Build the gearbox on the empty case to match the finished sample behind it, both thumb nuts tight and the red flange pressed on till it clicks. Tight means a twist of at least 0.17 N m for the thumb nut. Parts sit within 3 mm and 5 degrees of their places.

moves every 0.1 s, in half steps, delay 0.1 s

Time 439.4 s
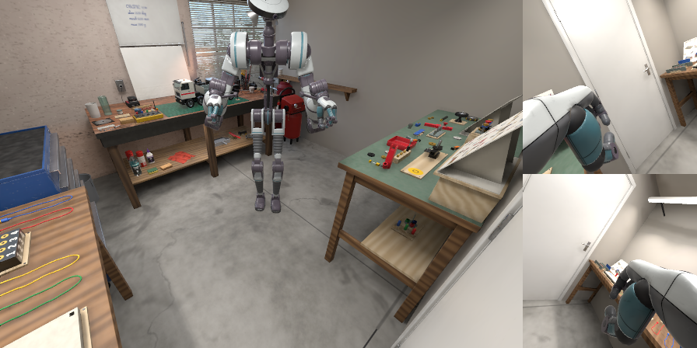C534 R447601507497588453495453412006t524540633i526577635m508554593e415640636 L581601499498588453470544585006t524461633i527423635m509446593e601644626

B498519510
B498521511
B498522512
B497524513
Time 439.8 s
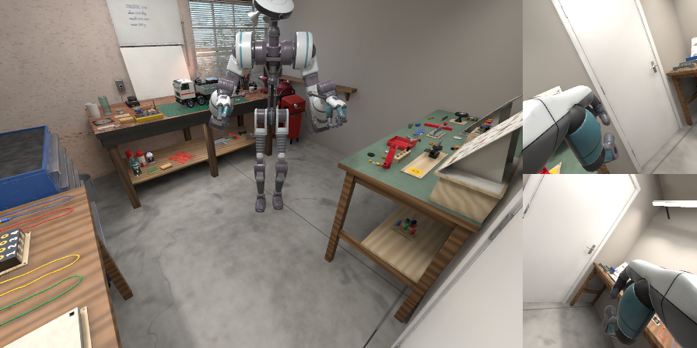C534 R459601505499588453497453412006t524540633i526577635m508554593e424640633 L594601502499588453468544584006t524461633i527423635m509446593e609644629

B497526514
B497527514
B497529515
B497530516
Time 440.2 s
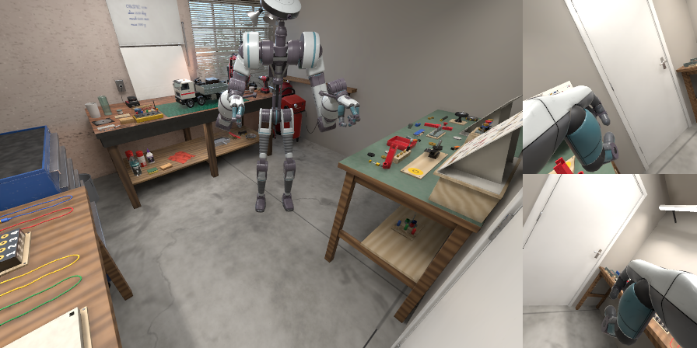C534 R479601504501588453501453412006t524540633i526577635m508554593e439640630 L613601506501588453464544582006t524461633i527423635m509446593e625644635

B497532517
B496533517
B496534518
B496535519
